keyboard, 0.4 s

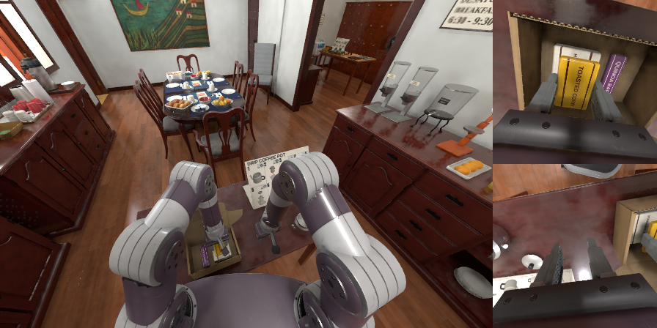R 79 726 307, -5 99 13, -93 0 -38, 40. L -127 806 295, -1 100 -1, -94 -1 -35, 54. Base. Camera 888, 0 69 72, 100 0 0

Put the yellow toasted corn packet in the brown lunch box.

L> f33 z15
